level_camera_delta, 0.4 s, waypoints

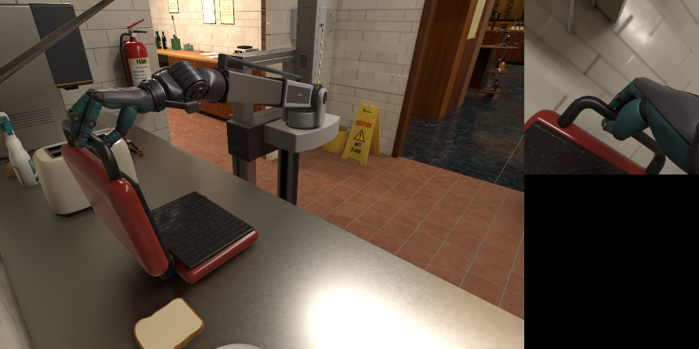R -303 198 487, -48 72 -49, -51 -69 -52, 10, tips 15 34 122, 21 61 122, 4 58 123, -12 62 119, -28 61 108. Camera 1480, 0 47 88, 100 1 0

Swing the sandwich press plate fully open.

R501500500500501500504t500498500i500502500m500502500r500502500l500502500
